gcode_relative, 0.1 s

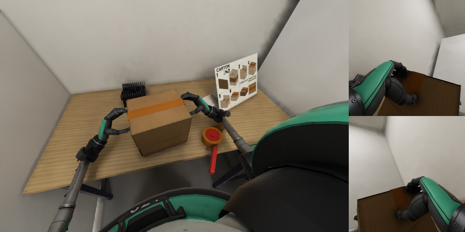R 457 -250 981, 5 100 0, 74 -4 67, 66, tips 16 7 124, 21 87 125, 4 88 125, -12 88 122, -28 87 109. L 474 35 982, -4 -100 0, -74 3 -67, 66, tips 15 -7 124, 21 -87 125, 4 -88 125, -13 -88 122, -28 -90 109. Base. Camera 85 -30 1409, 59 -26 -76, -39 -92 1

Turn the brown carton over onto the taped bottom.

T1 G91 G1 X-0.4 Y-0.2 Z3.2 A0.0 B0.0 C0.0 S65.8
T2 G91 G1 X0.4 Y-0.2 Z3.4 A0.0 B0.0 C0.0 S65.5
